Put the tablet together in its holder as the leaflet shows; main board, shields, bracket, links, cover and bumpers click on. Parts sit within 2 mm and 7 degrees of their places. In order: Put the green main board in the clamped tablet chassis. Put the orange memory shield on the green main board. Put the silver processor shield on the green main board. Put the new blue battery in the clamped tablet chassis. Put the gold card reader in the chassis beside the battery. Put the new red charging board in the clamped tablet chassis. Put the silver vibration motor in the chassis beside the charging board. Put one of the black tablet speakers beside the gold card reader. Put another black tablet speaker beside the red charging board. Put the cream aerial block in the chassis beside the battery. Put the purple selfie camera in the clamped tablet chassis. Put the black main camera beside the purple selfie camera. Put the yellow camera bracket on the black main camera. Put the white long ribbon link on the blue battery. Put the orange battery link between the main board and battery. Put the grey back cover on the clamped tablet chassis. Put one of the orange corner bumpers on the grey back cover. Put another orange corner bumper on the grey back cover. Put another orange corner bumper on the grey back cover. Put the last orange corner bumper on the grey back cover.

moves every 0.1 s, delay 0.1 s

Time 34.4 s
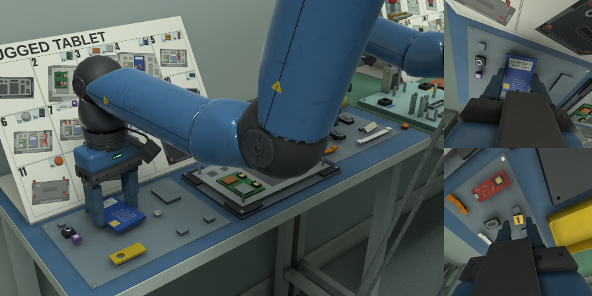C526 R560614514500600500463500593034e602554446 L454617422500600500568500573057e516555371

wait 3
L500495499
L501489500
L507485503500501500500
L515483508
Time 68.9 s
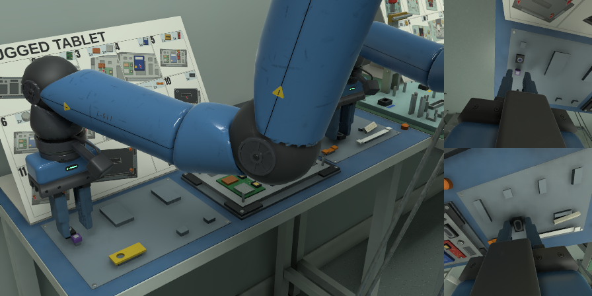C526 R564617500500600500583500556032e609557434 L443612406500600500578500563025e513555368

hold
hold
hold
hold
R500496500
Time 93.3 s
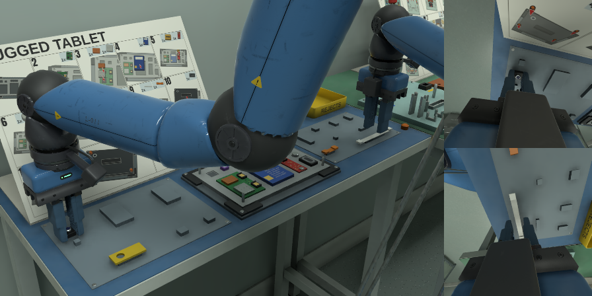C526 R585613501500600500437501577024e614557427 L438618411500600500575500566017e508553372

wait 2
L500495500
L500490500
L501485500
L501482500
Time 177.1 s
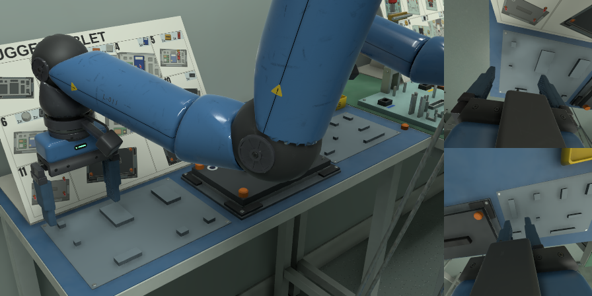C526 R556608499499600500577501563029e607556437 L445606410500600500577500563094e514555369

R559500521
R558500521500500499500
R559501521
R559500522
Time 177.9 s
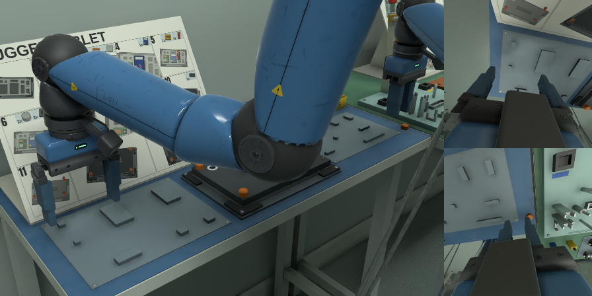C526 R604609515499600500577501563029e613557436 L445606410500600500577500563094e514555369

R513509505
R504510502
R500509501
R500506501
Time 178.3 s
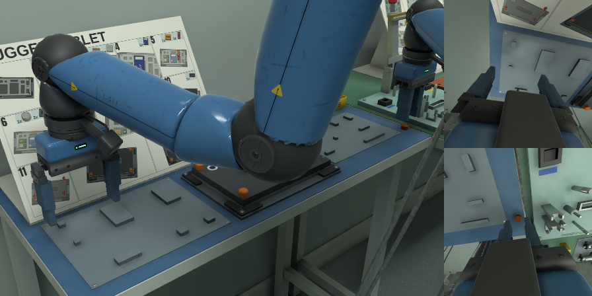C526 R607613516500600500577500563029e613557437 L445606410500600500577500563094e514555369

R500503500
hold
hold
R500502499
R500506499
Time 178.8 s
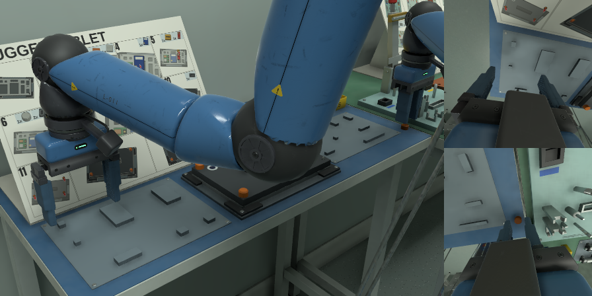C526 R607614516500600500577500563029e614557437 L445606410500600500577500563094e514555369

R500508500
R500508500
R501507500
R501505500
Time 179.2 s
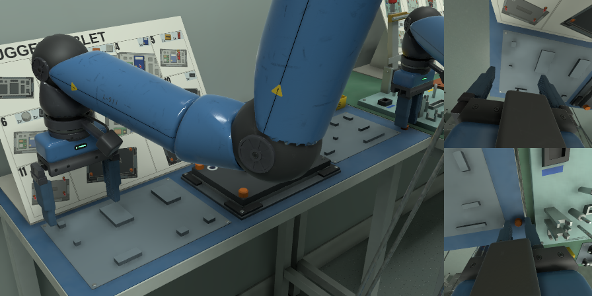C526 R607618516500600500577500563029e614557437 L445606410500600500577500563094e514555369

R500504499
hold
R500501500
R500500500500500500471
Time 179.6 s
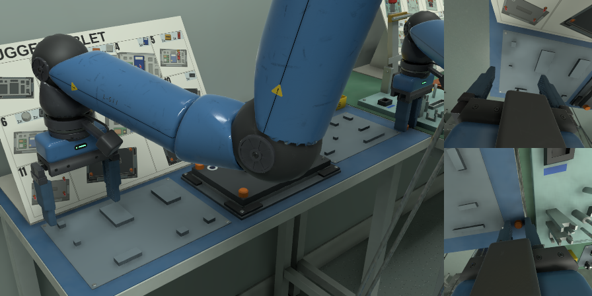C526 R607619516500600500577500563029e614557436 L445606410500600500577500563094e514555369

hold
hold
hold
hold
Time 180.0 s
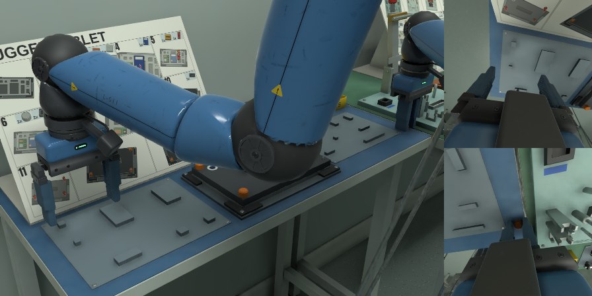C526 R607619516500600500577500563016e614557436 L445606410500600500577500563094e514555369

hold
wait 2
R500495500
R499489500
R496484496
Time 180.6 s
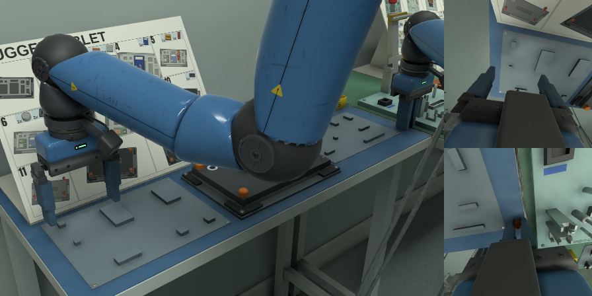C526 R607618516500600500577500563015e614557436 L445606410500600500577500563094e514555369

R490481491
R478483480
R467488469
R458494461
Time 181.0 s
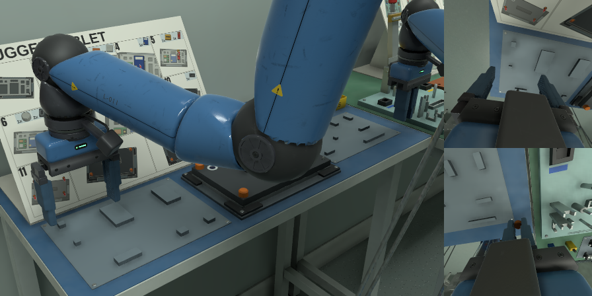C526 R600610510500600500577500563015e614557430 L445606410500600500577500563094e514555369

R453498457
R451500455
R451500455
R451500455
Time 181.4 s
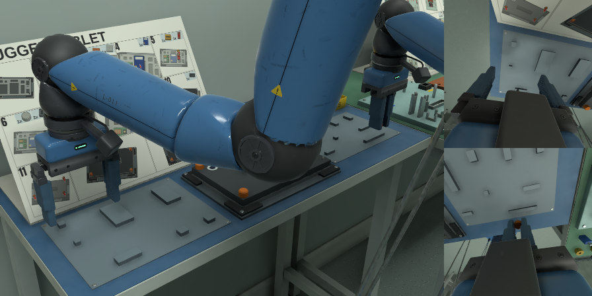C526 R579609491501600500577499563015e618557421 L445606410500600500577500563094e514555369

R451500456
R453501457
R456501459
R466500469
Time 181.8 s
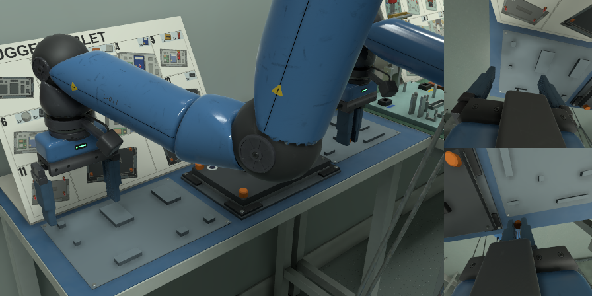C526 R558609472501600501577499563015e620557423 L445606410500600500577500563094e514555369

R477500479
R487501489
hold
hold
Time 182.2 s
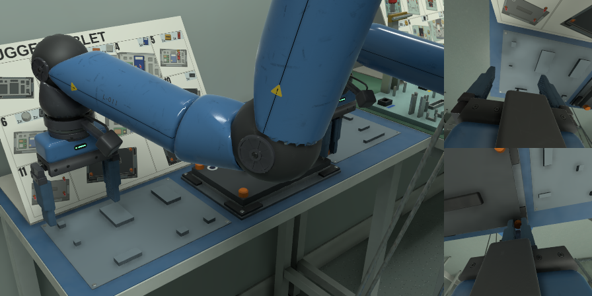C526 R549609464500600500577500563015e618557425 L445606410500600500577500563094e514555369

R500500500
hold
hold
R500502500
R500504500
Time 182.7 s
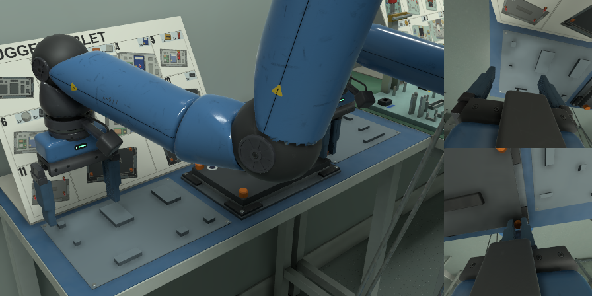C526 R549610464500600500577500563015e618557425 L445606410500600500577500563094e514555369

R500504500
R500504500
R500504500
R500504500
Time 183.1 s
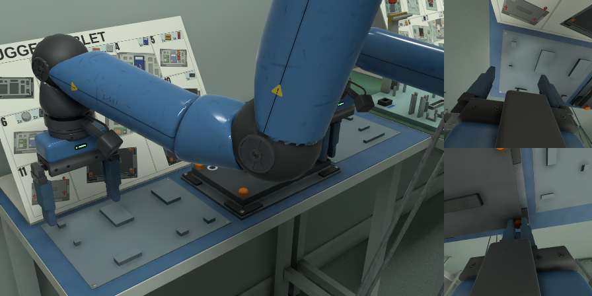C526 R549612464500600500577500563015e618557425 L445606410500600500577500563094e514555369

R500505500
R500508500
R500510500
R500511500
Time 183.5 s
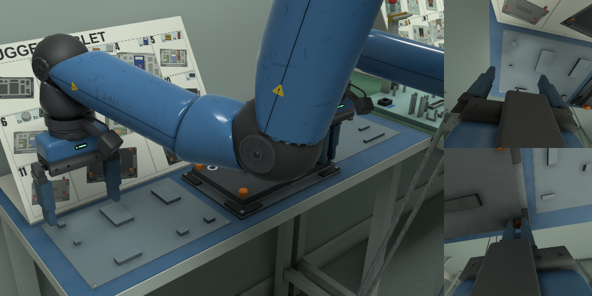C526 R549612464500600500577500563015e618557425 L446606410500600500577500563094e514555369

hold
R500510500499500500509
R500507500
R500504500
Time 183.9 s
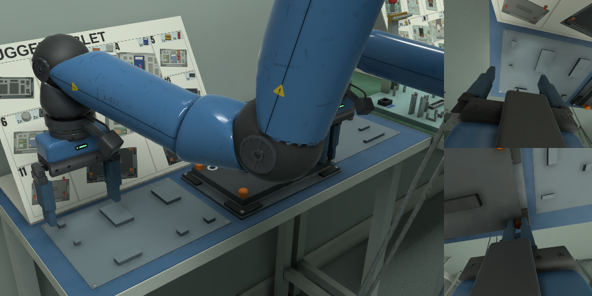C526 R549612464500600500578500563015e618557425 L446606410500600500577500563094e514555369

R500502500
hold
R500500500
hold
R500499500
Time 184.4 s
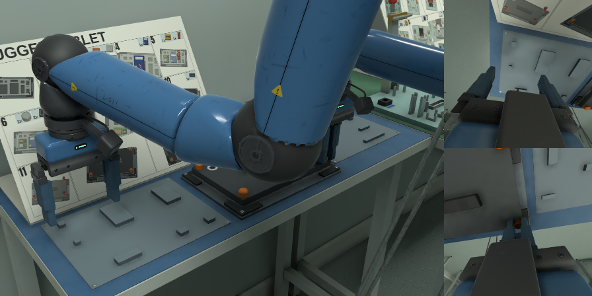C526 R549613464500600499577501563016e618557425 L445606410500600500577500563094e514555369

hold
hold
R500499500500500500510
R500499500501500500509
R500500500
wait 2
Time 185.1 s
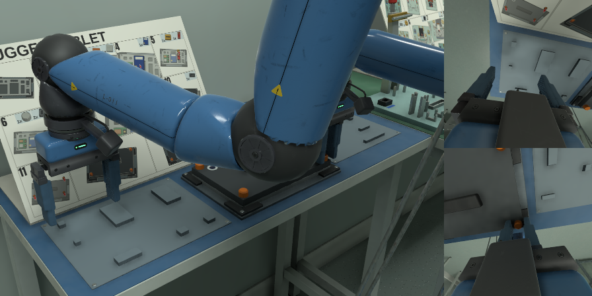C526 R549612464500600500577500563026e619557424 L445606410500600500577500563094e514555369

hold
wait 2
R500495500500500500540
R501491500500500500540
R502490502500500500540
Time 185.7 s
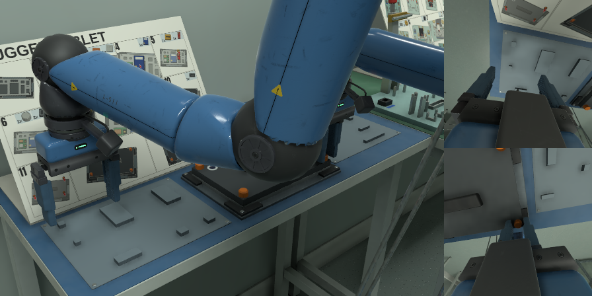C526 R549610464500600500577500563033e619557424 L445606410500600500577500563094e514555369

R507490506499500500540
R517492518500500500540
R528497528500500500532
R534498534
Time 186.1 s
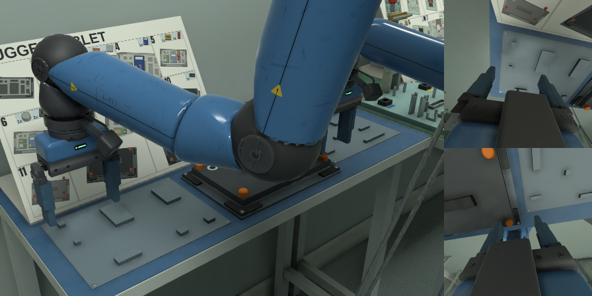C526 R557607472499600500577501563082e620557423 L445606410500600500577500563094e514555369

R537498536
R537498537
R535498535
R526498526
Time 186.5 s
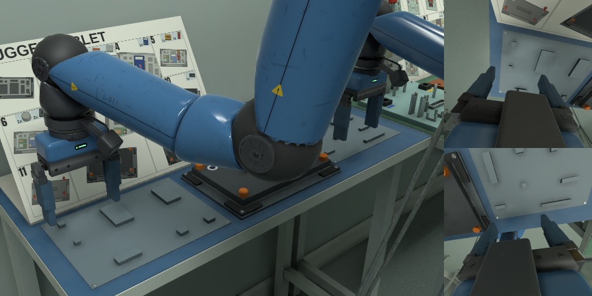C526 R573607487499600499577502563094e618557422 L445606410500600500577500563094e514555369

R516499517
R507500508
R502500502
hold
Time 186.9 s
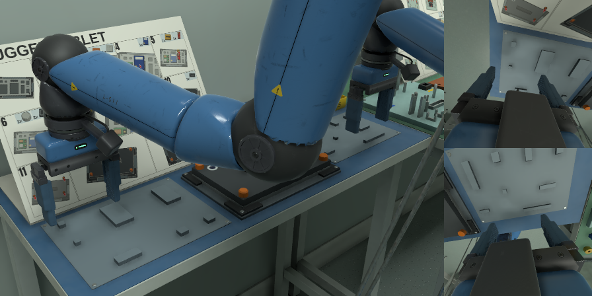C526 R577606491499600500577501563094e617557423 L445606410500600500577500563094e514555369

hold
hold
hold
hold
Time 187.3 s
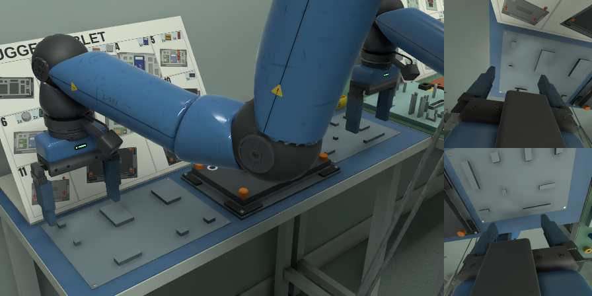C526 R577606491499600500577501563094e617557423 L445606410500600500577500563094e514555369

hold
hold
hold
hold
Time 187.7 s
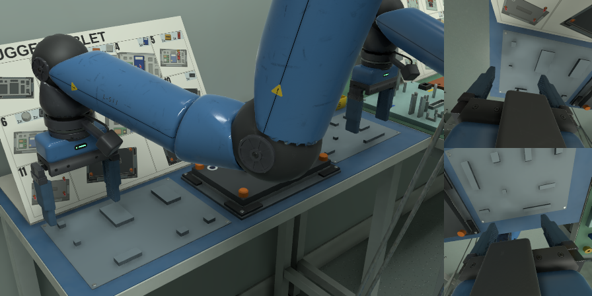C526 R577606492499600500577501563094e617557423 L445606410500600500577500563094e514555369

done
